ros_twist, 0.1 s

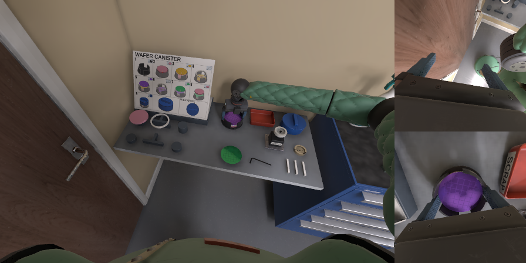R 786 -220 884, 7 -1 -100, -2 -100 0, 99. L -9 453 1543, 47 19 -86, 0 -98 -22, 110. Base. Head -2 52. Camera 136 -4 1593, 62 -2 -79, -3 -100 0

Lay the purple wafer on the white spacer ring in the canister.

right_twist: {linear: {x: 0.000, y: 0.000, z: 0.000}, angular: {x: 0.00, y: 0.00, z: 0.00}}
right_gripper: {position: 0.110}
left_twist: {linear: {x: 0.000, y: 0.000, z: 0.000}, angular: {x: 0.00, y: 0.00, z: 0.00}}
left_gripper: {position: 0.110}
cmd_vel: {linear: {x: 0.000, y: 0.000}, angular: {z: 0.00}}
head: {pan: 0.00, tilt: 0.00}
